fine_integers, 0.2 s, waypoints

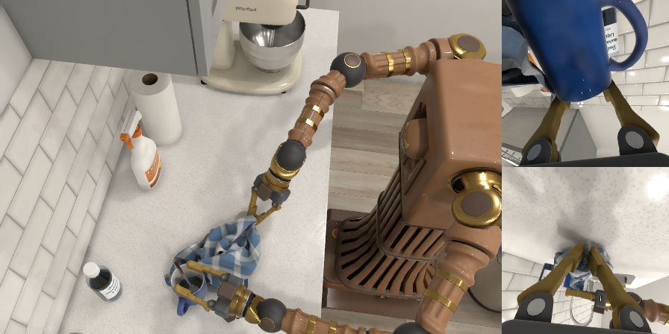R 542 237 37, 35 49 -80, -82 58 0, 2. L 670 440 107, 96 -27 -1, 27 96 1, 44. Camera 487 723 1118, 7 -51 -86, -99 -14 0
54164,23749,3719,-11660,22553,3854,223,67033,43991,10734,2188,15695,-2057,4445

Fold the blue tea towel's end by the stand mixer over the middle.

53745,19629,4719,-11419,23139,3595,155,67024,43994,9935,2135,15923,-2029,4618
